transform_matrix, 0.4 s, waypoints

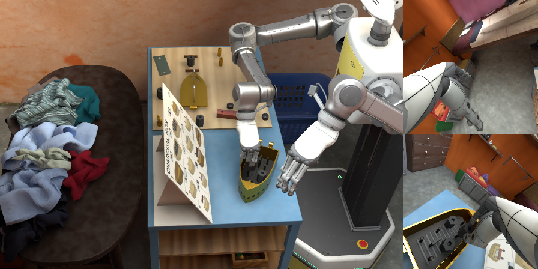R 492 234 108, 0 1 -100, -3 100 1, 11, tips 15 32 134, 17 70 135, 7 48 68, -11 46 60. L 460 603 467, 0 0 -100, -77 -64 0, 104, tips 9 10 133, 25 -112 135, 7 -113 135, -11 -113 131. Base. Camera 797 1433 1446, -8 -70 -71, -100 8 3
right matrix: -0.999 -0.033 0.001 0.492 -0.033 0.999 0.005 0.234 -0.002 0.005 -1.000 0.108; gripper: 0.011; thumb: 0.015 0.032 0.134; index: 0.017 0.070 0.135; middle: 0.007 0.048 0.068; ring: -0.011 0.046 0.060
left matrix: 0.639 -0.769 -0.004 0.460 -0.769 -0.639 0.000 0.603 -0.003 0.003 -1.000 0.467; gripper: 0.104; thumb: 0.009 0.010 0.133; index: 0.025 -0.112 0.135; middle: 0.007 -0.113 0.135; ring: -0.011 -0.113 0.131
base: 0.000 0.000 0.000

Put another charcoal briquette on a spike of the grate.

right matrix: -0.999 -0.051 0.000 0.492 -0.051 0.999 0.004 0.233 0.000 0.004 -1.000 0.102; gripper: 0.000; thumb: 0.015 0.052 0.128; index: 0.020 0.051 0.129; middle: 0.007 0.047 0.069
left matrix: 0.639 -0.769 -0.003 0.460 -0.769 -0.639 0.001 0.603 -0.003 0.002 -1.000 0.467
